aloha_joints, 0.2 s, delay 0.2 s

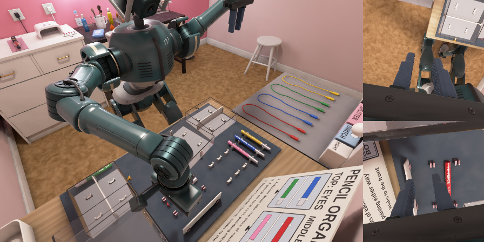R joints 108 32 -115 56 -70 86 103, 603 -291 111, 2 -2 -100, -99 -13 -2, 28. L joints 147 50 -101 102 -46 114 -122, 323 235 355, 0 0 -100, 0 -100 0, 28. Torso joints 255. Base. Camera 761 -393 599, -56 45 -70, 65 76 -3
[2.565, 0.879, -1.755, 1.779, -0.799, 1.993, -2.127, 0.26, 1.892, 0.553, -2.002, 0.985, -1.223, 1.504, 1.802, 0.26, 0.255, 0.000, 0.000, 0.000]

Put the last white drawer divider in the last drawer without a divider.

[2.565, 0.879, -1.755, 1.779, -0.798, 1.993, -2.126, 0.26, 1.831, 0.426, -1.987, 0.713, -1.189, 1.554, 1.795, 0.26, 0.255, 0.000, 0.000, 0.000]
